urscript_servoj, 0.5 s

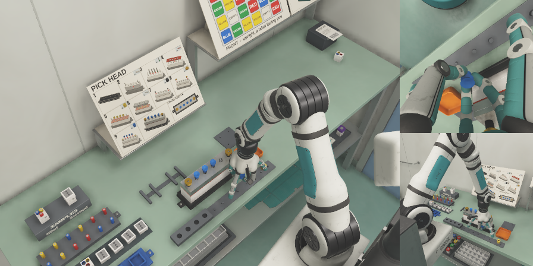R joints 24 32 125 0 24 -16, 440 -169 72, -1 0 -100, 99 -14 -1, 9, tips 0 -10 144, 91 -30 145, 8 11 145, -8 11 144, -91 -30 145. Torso joints 791. Camera -5 597 1409, 41 -48 -78, -76 -65 0
servoj([0.4193, 0.5527, 2.1746, -0.0045, 0.4199, -0.2797])
rq_move(240)
set_thumb([0.000, -0.010, 0.144])
set_index([0.091, -0.030, 0.145])
set_middle([0.008, 0.011, 0.145])
set_ring([-0.008, 0.011, 0.144])
set_little([-0.091, -0.030, 0.145])
set_torso([0.791])

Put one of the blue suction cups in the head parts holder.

servoj([0.4234, 0.6655, 2.1597, -0.0105, 0.3207, -0.2785])
rq_move(254)
set_thumb([0.000, -0.011, 0.144])
set_index([0.090, -0.030, 0.145])
set_little([-0.090, -0.030, 0.145])
